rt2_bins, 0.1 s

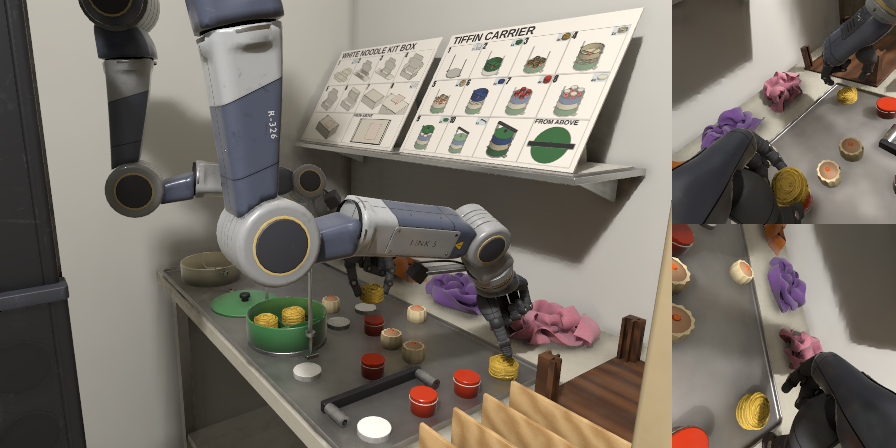R 541 -223 868, 22 -26 -94, 77 64 0, 32, tips 15 14 124, 15 79 125, 6 44 74, -10 41 66, -21 40 59. L 453 20 897, -8 -25 -97, -94 34 -1, 24, tips 15 -19 124, 15 -73 125, 7 -45 63, -10 -42 57, -22 -42 52. Base. Camera -103 -690 1240, 54 81 -23, 83 -55 0

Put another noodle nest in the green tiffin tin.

0 128 128 128 128 128 128 167 128 128 128 128 128 128 128 128 128 128 128 128 128 128 128 110 133 128 129 129 116 231 128 127 128 128 128 128 128 128 128 128 127 127 127 127 127 128 128 128
